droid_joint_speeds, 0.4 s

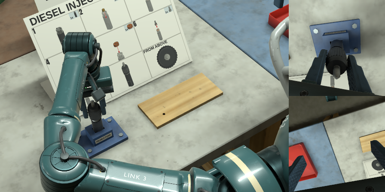R joints 144 31 -91 88 -42 115 -112, 327 -132 367, 0 0 -100, 0 100 0, 110. L joints 113 57 -103 91 -78 96 -164, 482 333 110, 0 0 -100, 29 96 0, 34. Torso joints 256. Base. Camera -317 545 978, 64 -28 -71, -47 -88 -7

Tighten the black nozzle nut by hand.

[0.00, 0.00, 0.00, 0.00, 0.00, 0.00, 0.00, 0.00, 0.08, 0.00, -0.11, 0.02, 0.04, -0.04, 0.61, 0.63, 0.001, 0.000, 0.000, 0.000]
